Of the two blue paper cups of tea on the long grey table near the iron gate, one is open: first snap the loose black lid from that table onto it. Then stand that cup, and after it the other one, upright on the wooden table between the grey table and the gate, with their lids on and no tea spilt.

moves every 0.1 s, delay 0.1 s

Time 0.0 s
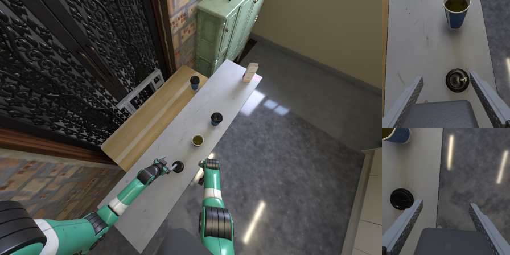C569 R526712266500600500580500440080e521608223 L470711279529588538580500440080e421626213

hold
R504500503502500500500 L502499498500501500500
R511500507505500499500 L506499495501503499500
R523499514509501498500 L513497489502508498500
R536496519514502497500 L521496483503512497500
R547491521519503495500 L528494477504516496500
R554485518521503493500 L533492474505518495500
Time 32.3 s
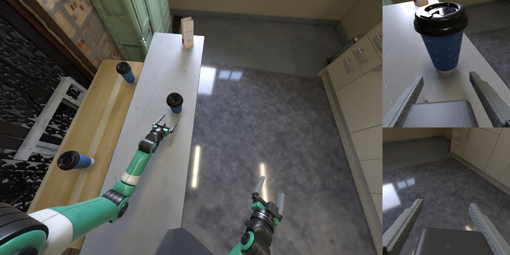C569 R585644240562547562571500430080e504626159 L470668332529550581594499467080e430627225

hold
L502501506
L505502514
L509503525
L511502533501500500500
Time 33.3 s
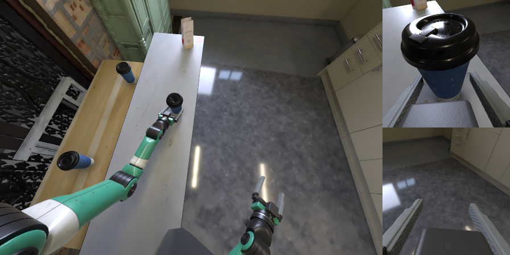C569 R585644240562547562571500430080e504626159 L476669349529550582594500466080e436624241

L506500517
hold
L502499505
hold
L500500500500500500496
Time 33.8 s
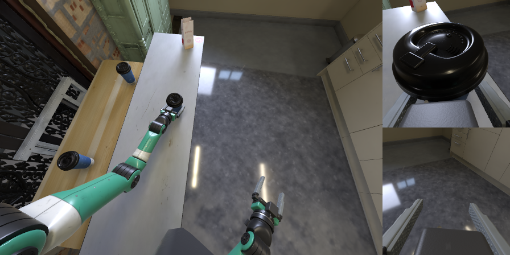C569 R585644240562547562571500430080e504626159 L478669354529550582594500466080e439622248

hold
hold
L500500500500500500496
hold
hold
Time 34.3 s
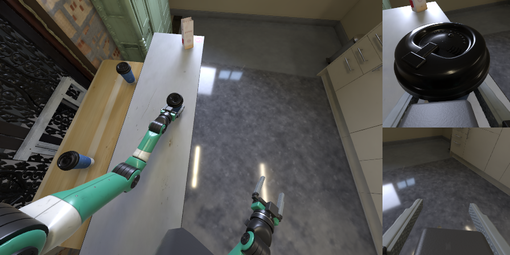C569 R585644240562547562571500430080e504626159 L478669354529550582594500467074e439622248

L500500500500500500496
L500500500500500500496
L500500500500500500506
L500500500500500500506
L500500500500500500506
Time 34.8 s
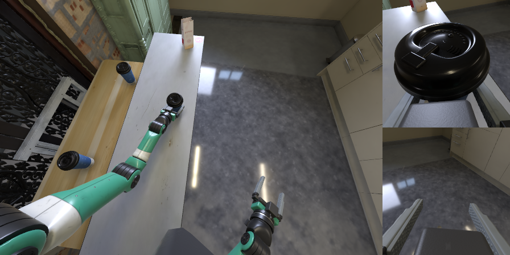C569 R585644240562547562571500430080e504626159 L478669354529550582594500467071e439622248

L500500500500500500506
hold
L500500500500500500506
L500499500
L500494500500500500506
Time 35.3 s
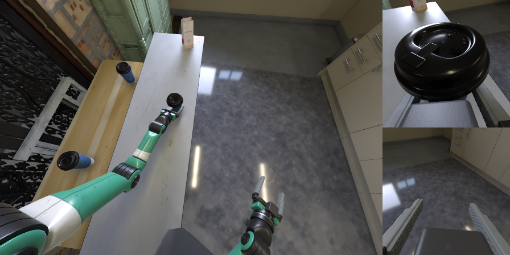C569 R585644240562547562571500430080e504626159 L478669354529550582594500467069e439622248

L500486500
L497474500
L493465500500499500506
L484463499500497500500
L475467497500494500500
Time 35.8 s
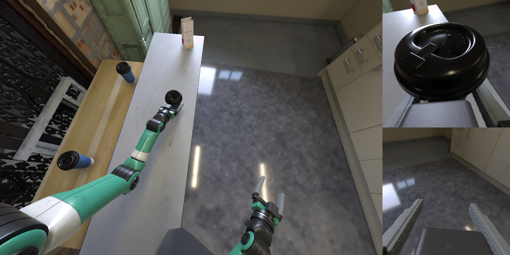C569 R585644240562547562571500430080e504626159 L476661354529550582594500467068e438623247

L462476496501491500500
L450485494501489500500
L439493492501487500506
L431498491500485500500
L427500491500484500500
